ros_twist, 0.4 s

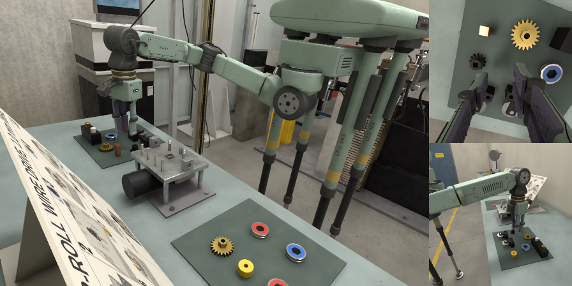R 680 -258 72, -1 0 -100, 36 -93 0, 33. Base. Camera 958 459 390, -60 -68 -43, -77 63 9

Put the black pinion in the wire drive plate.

twist: {linear: {x: -0.012, y: 0.087, z: -0.063}, angular: {x: -0.01, y: 0.00, z: 0.08}}
gripper: {position: 0.033}
cmd_vel: {linear: {x: 0.000, y: 0.000}, angular: {z: 0.000}}
